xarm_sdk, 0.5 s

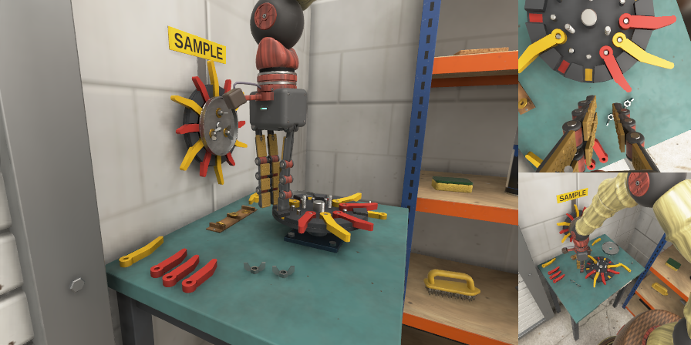R 586 -67 118, -1 -1 -100, -87 50 0, 23. Base. Camera 430 372 260, 39 -90 -21, -92 -40 0
arm.set_servo_cartesian([586.4, -67.5, 118.0, 180.0, -0.7, -119.9])
arm.set_gripper_position(146)
base.move(0.0, 0.0, 0.0)

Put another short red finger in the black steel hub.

arm.set_servo_cartesian([665.7, 31.2, 55.3, 179.9, -0.1, -97.6])
